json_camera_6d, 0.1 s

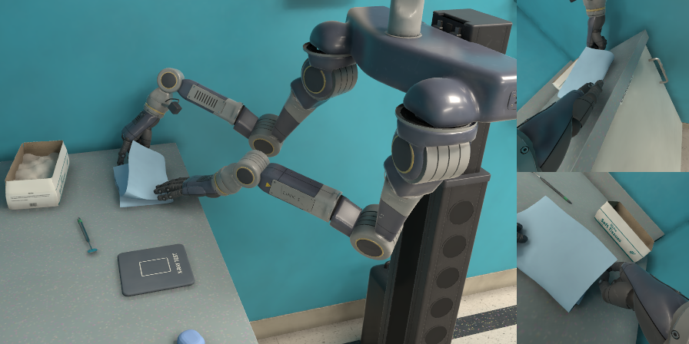R -323 -31 1541, 3 88 48, -89 23 -38, 0, tips 33 78 94, 29 110 122, 5 40 64, -10 38 59, -22 38 55. L -158 98 1389, -26 79 56, 85 46 -26, 30, tips 56 -104 74, 26 -144 97, 4 -154 102, -17 -145 97, -39 -120 88. Camera 1584, 1 -89 -46
{"right": {"position": [-0.323, -0.031, 1.541], "rotation": [0.447, 0.416, -0.792, -0.894, 0.233, -0.382], "gripper": 0.000, "thumb": [0.033, 0.078, 0.094], "index": [0.029, 0.110, 0.122], "middle": [0.005, 0.040, 0.064], "ring": [-0.010, 0.038, 0.059], "little": [-0.022, 0.038, 0.055]}, "left": {"position": [-0.158, 0.098, 1.389], "rotation": [0.460, -0.406, 0.790, 0.849, 0.461, -0.258], "gripper": 0.030, "thumb": [0.056, -0.104, 0.074], "index": [0.026, -0.144, 0.097], "middle": [0.004, -0.154, 0.102], "ring": [-0.017, -0.145, 0.097], "little": [-0.039, -0.120, 0.088]}}

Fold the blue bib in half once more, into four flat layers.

{"right": {"position": [-0.322, -0.029, 1.541], "rotation": [0.447, 0.417, -0.791, -0.894, 0.243, -0.377], "gripper": 0.000, "thumb": [0.033, 0.078, 0.094], "index": [0.029, 0.107, 0.123], "middle": [0.005, 0.040, 0.064], "ring": [-0.010, 0.038, 0.058], "little": [-0.022, 0.038, 0.055]}, "left": {"position": [-0.159, 0.101, 1.391], "rotation": [0.460, -0.406, 0.790, 0.850, 0.460, -0.259], "gripper": 0.030, "thumb": [0.056, -0.104, 0.074], "index": [0.027, -0.144, 0.097], "middle": [0.004, -0.154, 0.102], "ring": [-0.017, -0.145, 0.097], "little": [-0.040, -0.123, 0.085]}}
